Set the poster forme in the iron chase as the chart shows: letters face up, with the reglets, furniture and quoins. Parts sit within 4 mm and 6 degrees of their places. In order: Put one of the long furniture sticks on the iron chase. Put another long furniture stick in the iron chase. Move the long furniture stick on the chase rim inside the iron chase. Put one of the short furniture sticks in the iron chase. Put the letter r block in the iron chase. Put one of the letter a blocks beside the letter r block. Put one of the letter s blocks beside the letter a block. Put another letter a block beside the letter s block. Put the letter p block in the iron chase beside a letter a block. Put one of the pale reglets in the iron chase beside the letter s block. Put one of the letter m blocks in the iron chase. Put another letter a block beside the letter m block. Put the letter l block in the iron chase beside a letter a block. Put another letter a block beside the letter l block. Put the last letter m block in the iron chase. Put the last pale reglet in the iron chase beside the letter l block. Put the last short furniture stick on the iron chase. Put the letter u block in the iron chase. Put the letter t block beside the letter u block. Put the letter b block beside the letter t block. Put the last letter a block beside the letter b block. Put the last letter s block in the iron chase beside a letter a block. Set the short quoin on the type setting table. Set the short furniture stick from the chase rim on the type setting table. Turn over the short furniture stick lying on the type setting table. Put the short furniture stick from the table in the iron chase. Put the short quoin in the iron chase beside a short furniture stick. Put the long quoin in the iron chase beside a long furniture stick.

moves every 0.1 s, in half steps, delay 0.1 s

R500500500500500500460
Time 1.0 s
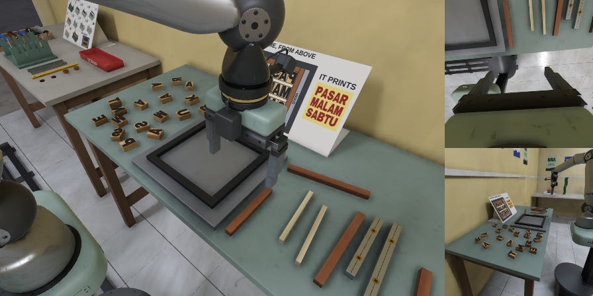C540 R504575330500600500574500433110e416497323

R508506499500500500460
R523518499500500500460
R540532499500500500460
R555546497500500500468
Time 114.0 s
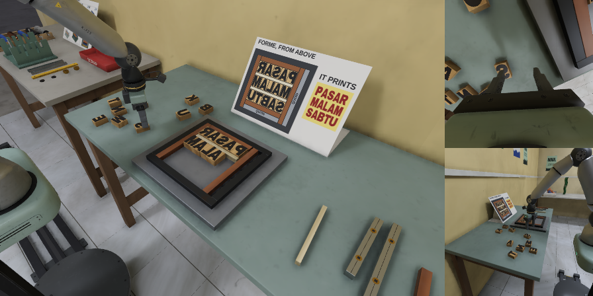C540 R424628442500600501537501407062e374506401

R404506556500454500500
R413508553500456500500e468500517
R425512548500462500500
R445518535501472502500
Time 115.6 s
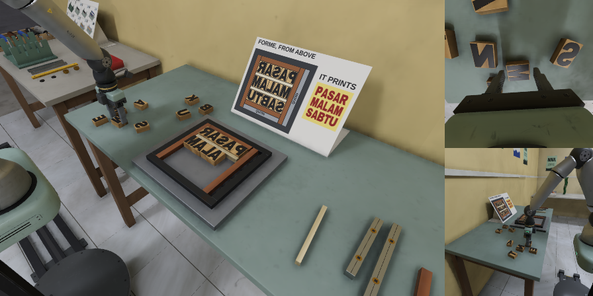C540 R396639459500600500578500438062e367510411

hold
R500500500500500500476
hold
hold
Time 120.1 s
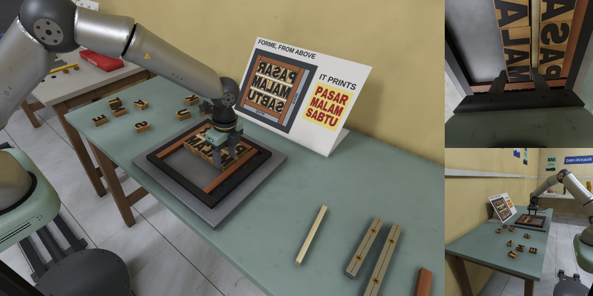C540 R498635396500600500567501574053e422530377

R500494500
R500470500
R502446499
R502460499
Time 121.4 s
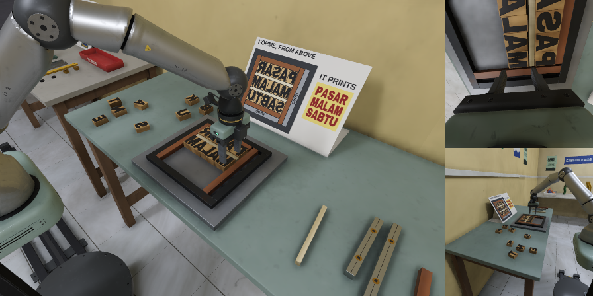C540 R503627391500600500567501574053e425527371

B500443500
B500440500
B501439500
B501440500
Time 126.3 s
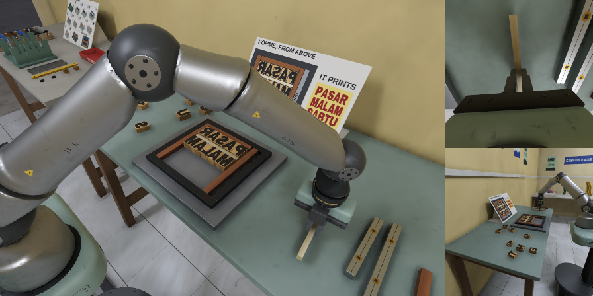C540 R549635337499600500582501442011e471532337

R429466564500458500500
R416482573500450500500
R412494575501450502500
R414500576499450503500
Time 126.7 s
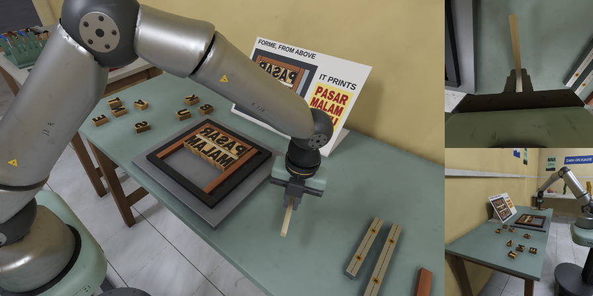C540 R535627350500600500594500467011e458520341

R416500575498448501500
R416498575500448500500
R416498573501450502500
R415498572501450502500
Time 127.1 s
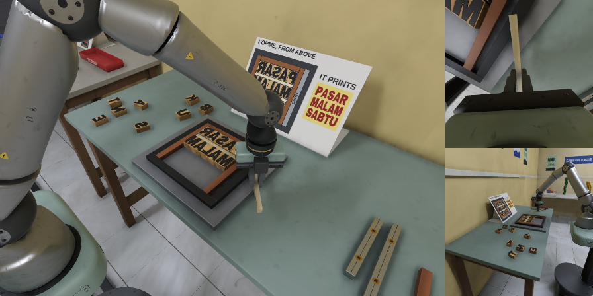C540 R515627367500600500600500507011e448513343

R416496573502450499500
R416496573500450500500
R417500573500450500500
R424504568501454502500
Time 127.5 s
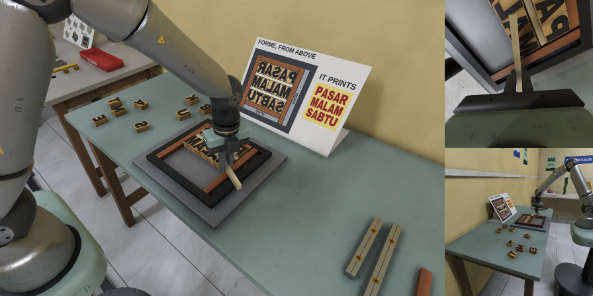C540 R496627383500600500590500544011e439509345

R434506560501460502500
R451512544500468500500
R468516526500478500500
R484510513501488502500
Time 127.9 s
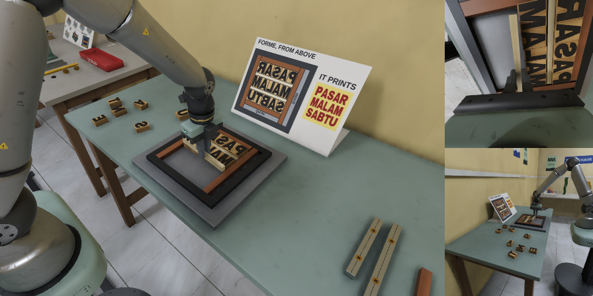C540 R481628396500600499571501570011e435508349

hold
R500500500
hold
hold
hold
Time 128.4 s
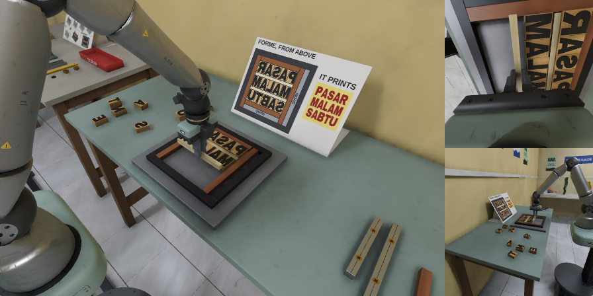C540 R479630398499600500568501574011e435508349

R500510496495500493500
R500518494492500490500
R496516500495500493500
R494512502
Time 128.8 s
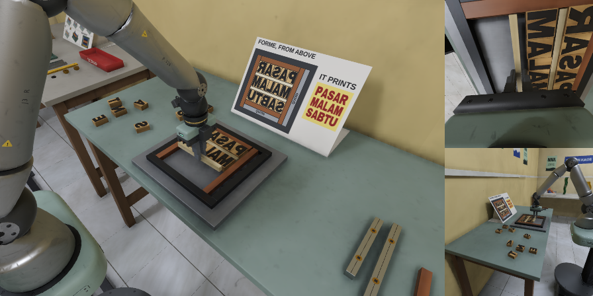C540 R479632397503600496568501574011e435509351

R499510503503500501500
R501510502504500505500
R502516499505500507500
R500520500504500505500
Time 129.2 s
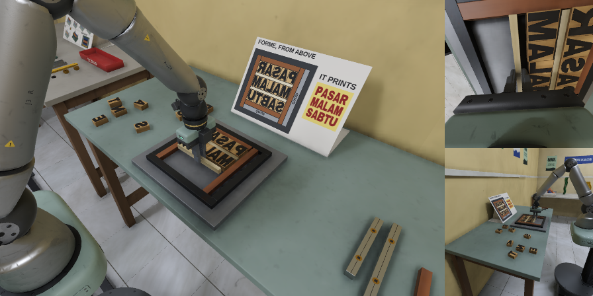C540 R479635397502600498568500574011e436510352

R502514499
R502506499500500500514
R500504500500500500505
R500500500
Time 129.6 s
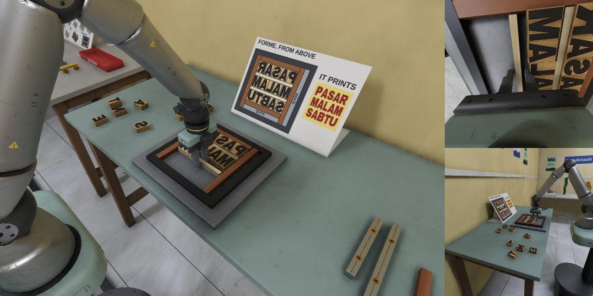C540 R479637397500600499568500574025e438511353

R499484498
R499470498
R493476492
R485490485
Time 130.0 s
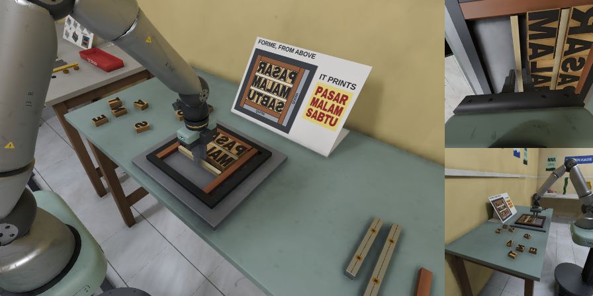C540 R479633397500600500568500574016e437510351

R480500478501500502500
R479504476
R486516486
R497524499
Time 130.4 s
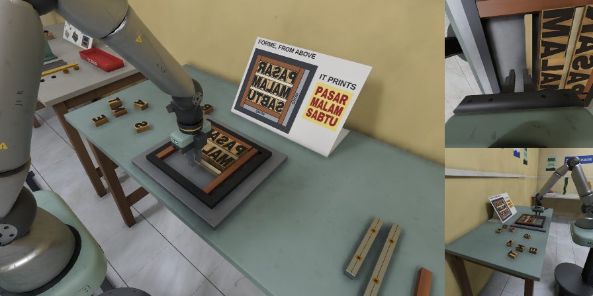C540 R475634392500600500568500574016e434507348

R512520513e514512523
R522508523
R520502522
R513500516
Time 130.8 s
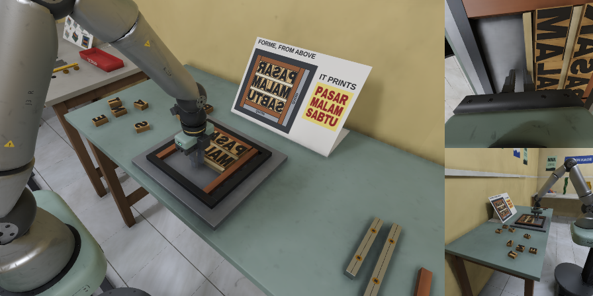C540 R477637396499600500568501574016e437510352

hold
hold
R500498500
R496492495
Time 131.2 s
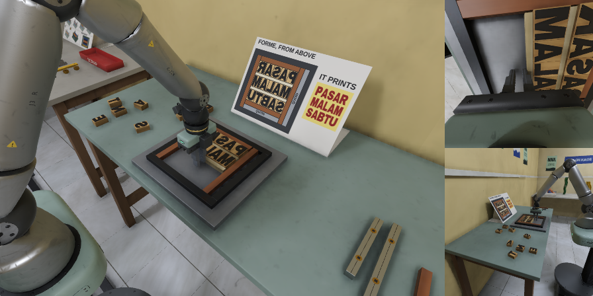C540 R478637396499600499568501574015e438511353

R495472493
R501454493
R520464481501508497500
R539484464501516497500
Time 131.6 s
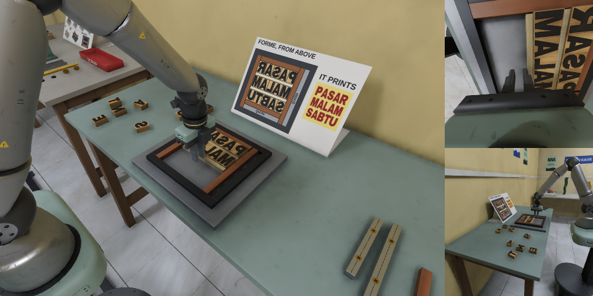C540 R479630395500600500568500573016e435508349

R558496446502522499500
R570498433503526497513
R573500429505526496500
R570500434505528496500
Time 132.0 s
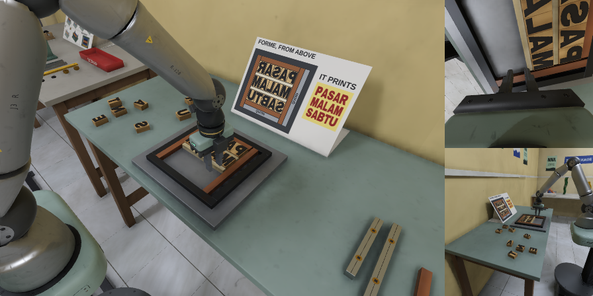C540 R492629382502600502580497560029e437507344

R572500432503528497500
R570500433503526497500
R572500432503528497500
R572500432505528496500
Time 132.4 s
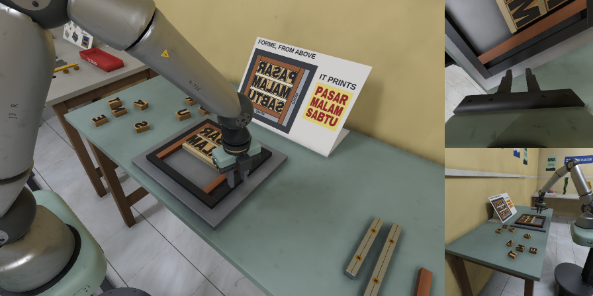C540 R508629367505600504591494541029e443509339

R573502429505526496500
R574502427505526496500
R573500431506528498500
R572498434506528498500
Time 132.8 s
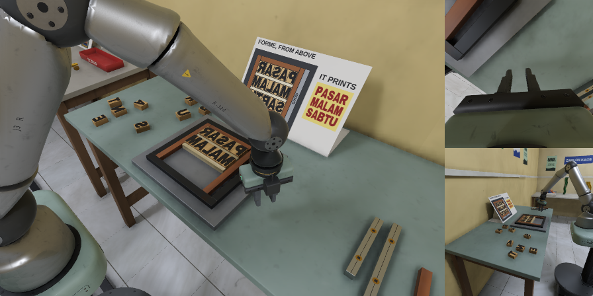C540 R525629351509599506597490521029e450512333

R572498434506526498500
R572500434506526498500e536528481
R574500433505528496500
R573500436506528498500
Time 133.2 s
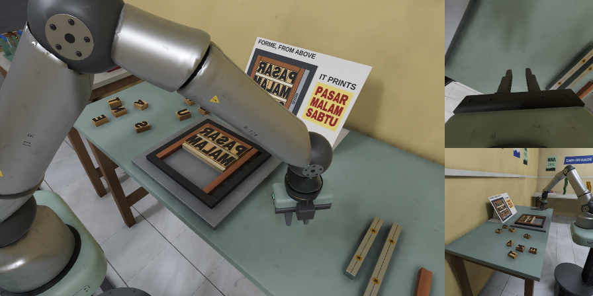C540 R541629337511599509599489500029e459518328

R574498433507526497500
R573498431507526497500
R572498432506528498500
R570500434507526497500
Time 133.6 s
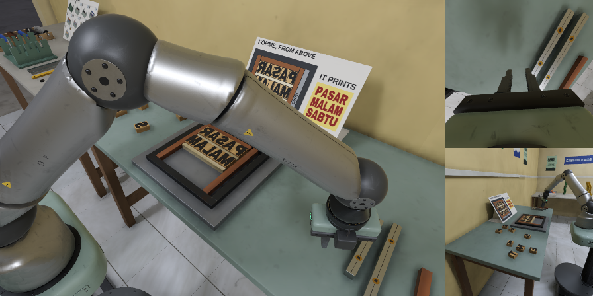C540 R558629321515598511597488478029e468526322

R570500434508526499500
R572500432508528499500
R574504433508526499500
R572504434507526497500
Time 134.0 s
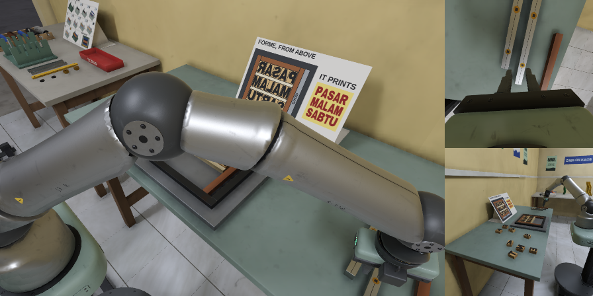C540 R574629307518597513590489458029e478539315

R567510438507524497500
R557514449506522500500
R541522462506518500500
R526522479504510498500
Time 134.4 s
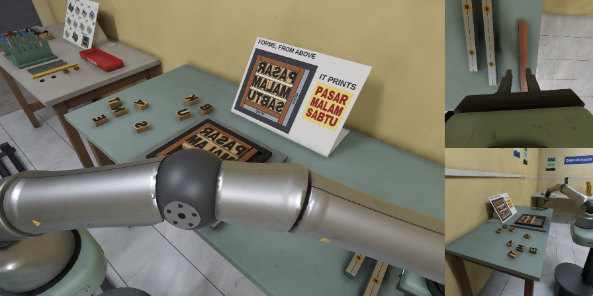C540 R588631294520597515581492442029e487559306

R513512488501506497500
hold
R500498500
hold
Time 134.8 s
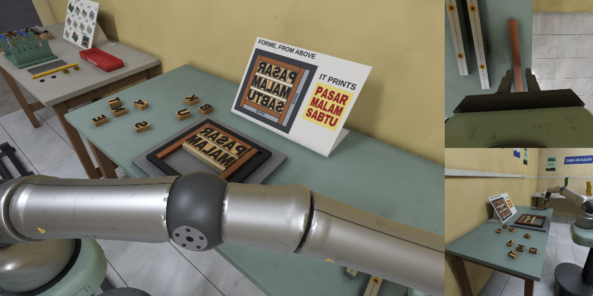C540 R590634292522596516578492438029e489567303

hold
hold
R499514503
R500526504
R499534503
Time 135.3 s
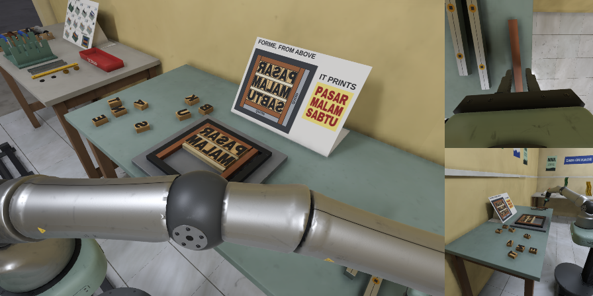C540 R590635292522596515578492438029e489567303

R500536500
R500524500
R500510500
hold
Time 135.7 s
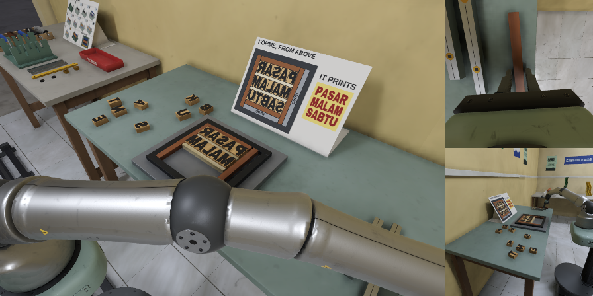C540 R590642292522596516578492438029e490569303

R500502500500500500480
R500500500
hold
hold
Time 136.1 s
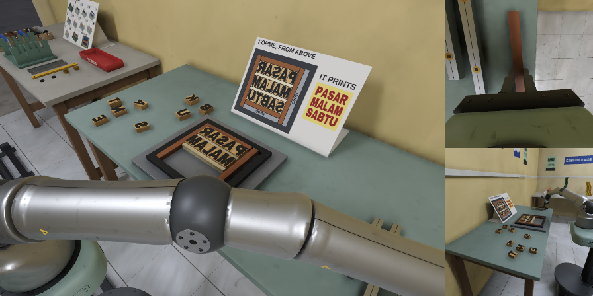C540 R590642292522596516578492439019e490569303

R500498500
R502480499
R500460500
R489450509
R476450521500498500500
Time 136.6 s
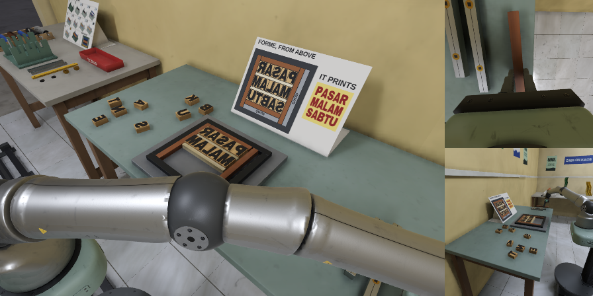C540 R589636293522596516578492438019e489568303

R453454539496486502500
R429466555495474504500
R418478564496470506500e455402542
R417488566494470507500
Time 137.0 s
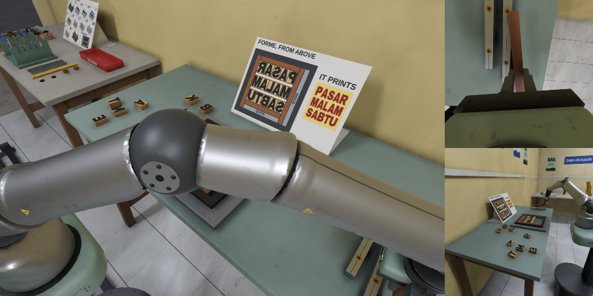C540 R577627302519597516586491450019e482547309

R415496567493470505500
R415498567495468504500
R412498566498468505500
R411500569498468505500
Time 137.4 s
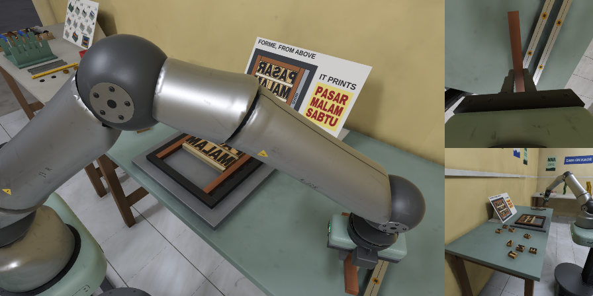C540 R558626317512598516596493472019e472530317

R413500568498468505500
R416500569498468505500
R418500568500470504500
R417500571500470506500
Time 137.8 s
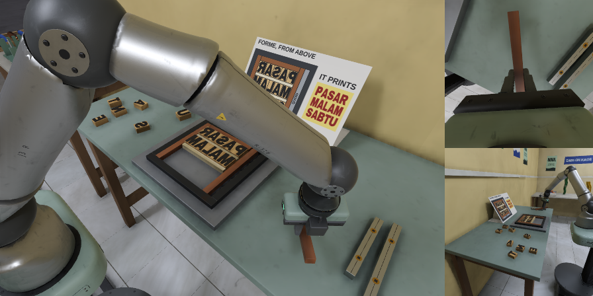C540 R538627332505599516600495497019e461519322

R416500569500468506500
R416498569500468504500
R415498567502470504500
R415498567502468504500
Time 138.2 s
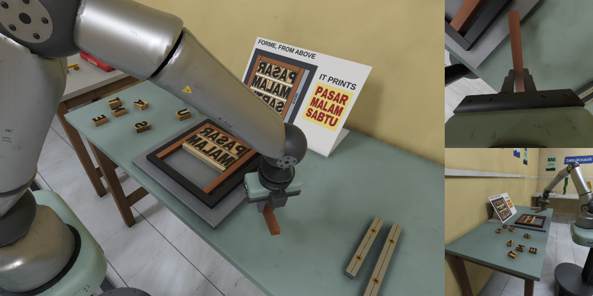C540 R519626348498599516598498521019e452512325

R416498565502468506500
R417498566502470506500
R418500568504470505500
R416502569504468505500
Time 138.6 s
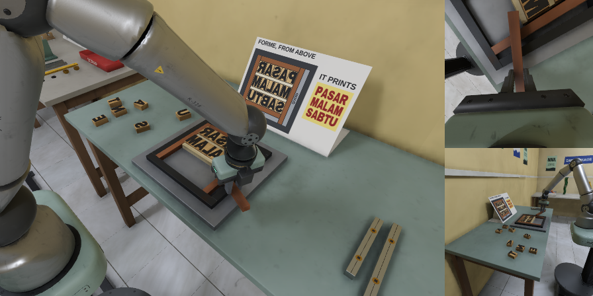C540 R500626363491598517590501544019e444507328

R416500569503468503500
R418498568506470504500
R424500562506472504500
R432504556505476502500
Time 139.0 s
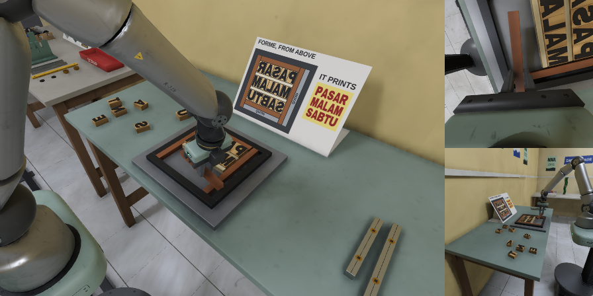C540 R481626378484597517577501564019e438505332

R448512543505480502500
R466516527503486503500
R485510515
hold
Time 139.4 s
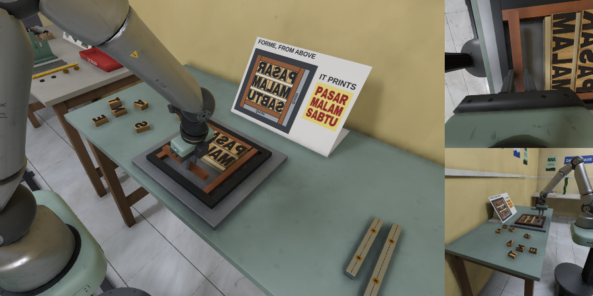C540 R471629386480597517568501574019e438505334

hold
hold
R500512496496500495500
R500522496493500492500
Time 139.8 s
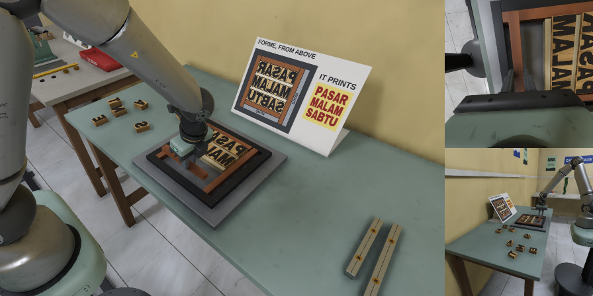C540 R471629386481597517568500574019e438505335

R498518501493500494500
R497510503
R498510501503500501500
R498514501504500505500e510508503
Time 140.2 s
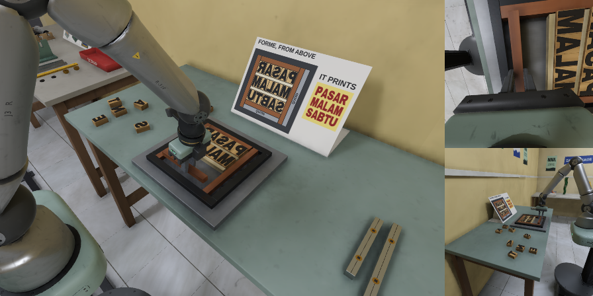C540 R471632386483598515568500574019e438506337

R500518500503500503500
R502520499501500502500
R503516497500500500500
R503512497499500498515
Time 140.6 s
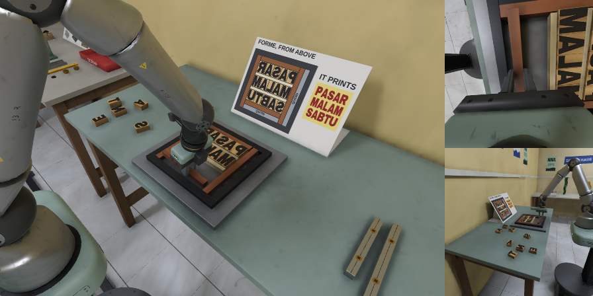C540 R471636386480596518568501574019e442508337

R501510497499500498505
R498502496
R497474497
R500448506
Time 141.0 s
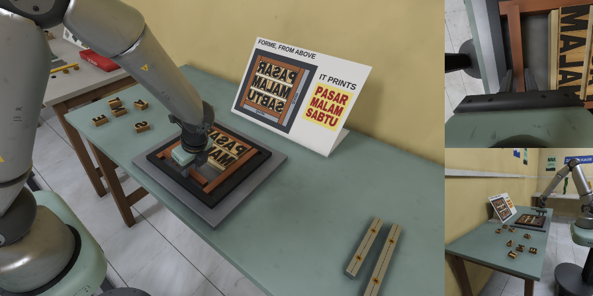C540 R471636386480596518568500574024e442508337

R499458529497502499500
R494480554495504498500
R489494578492508497500
R483496591494510496538
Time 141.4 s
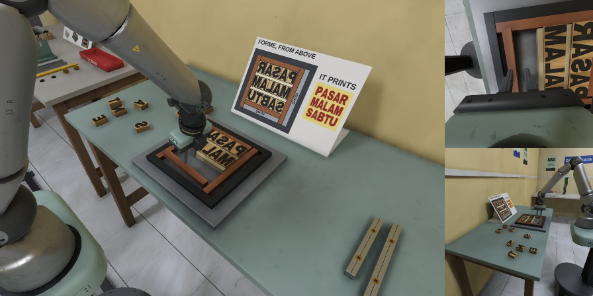C540 R470628394482597515570501572024e437506338

R484500597494508496500
R484502597493508494500
R484502597493510494500
R484502599493510494500
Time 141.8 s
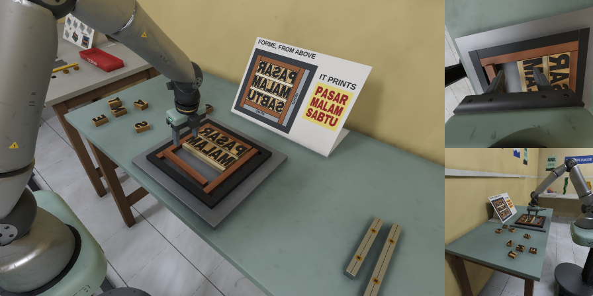C540 R466628416487599511574502567062e437509351

R485502601493510494500
R483500600493510494500
R486500597495508493500
R486502599495508493500
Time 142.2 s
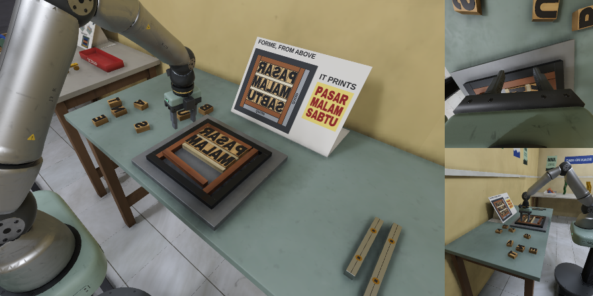C540 R462628439492599506580503561062e435517366

R484502599494510496500
R484502597496510495500
R484506589495508493500
R484512576495506493500
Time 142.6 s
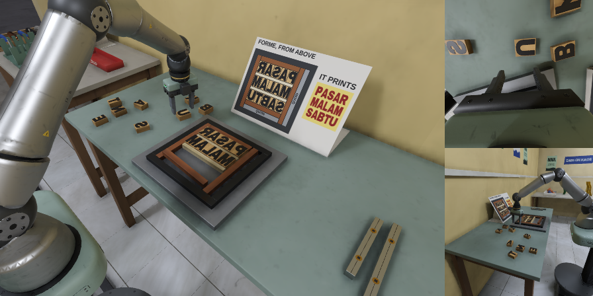C540 R459629460496600502584502555062e432527382

R490518554498506494500
R496522532499504498500
R500514515
R500506504
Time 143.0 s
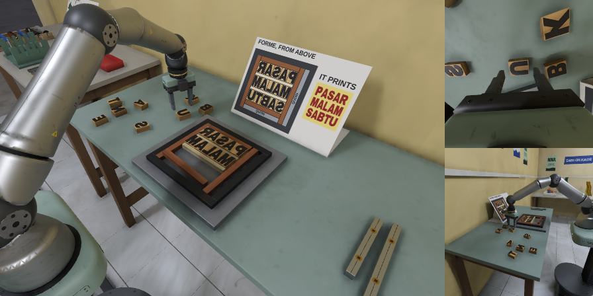C540 R457633471499600500586501551062e430538392

hold
hold
R501516497499498498500
R504530494499496498500
